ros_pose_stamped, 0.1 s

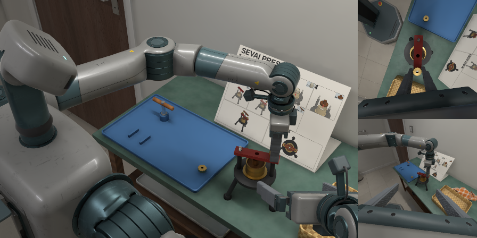R 391 -356 420, 44 69 -58, 76 -63 -17, 128. L 647 -144 194, 0 0 -100, 81 59 0, 29. Base. Camera -185 -648 1133, 52 56 -65, 71 -70 -4
right_pose: {position: {x: 0.3906, y: -0.3558, z: 0.4203}, orientation: {x: -0.818, y: -0.344, z: -0.380, w: 0.261}}
right_gripper: {position: 0.1280}
left_pose: {position: {x: 0.6471, y: -0.1435, z: 0.1939}, orientation: {x: 0.454, y: 0.891, z: 0.000, w: 0.002}}
left_gripper: {position: 0.0292}
base: {forward: 0.0000, left: 0.0000, turn_left: 0.000}

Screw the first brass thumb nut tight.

right_pose: {position: {x: 0.3903, y: -0.3557, z: 0.4205}, orientation: {x: -0.818, y: -0.344, z: -0.380, w: 0.261}}
left_pose: {position: {x: 0.6468, y: -0.1437, z: 0.1948}, orientation: {x: 0.454, y: 0.891, z: 0.000, w: 0.001}}
left_gripper: {position: 0.0432}
base: {forward: -0.0001, left: 0.0000, turn_left: 0.000}
